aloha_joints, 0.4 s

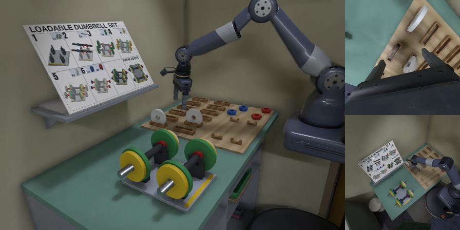R joints -18 52 63 -3 58 -33, 607 169 156, 15 -1 -99, 78 -61 12, 103. Torso joints 551. Base. Camera 25 1067 517, 53 -76 -37, -83 -56 -3
[-0.311, 0.906, 1.101, -0.060, 1.010, -0.569, 0.93, 0.551, 0.000, 0.000, 0.000]

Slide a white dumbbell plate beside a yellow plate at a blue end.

[-0.298, 0.991, 0.958, -0.068, 1.035, -0.870, 0.93, 0.550, 0.000, 0.000, 0.000]
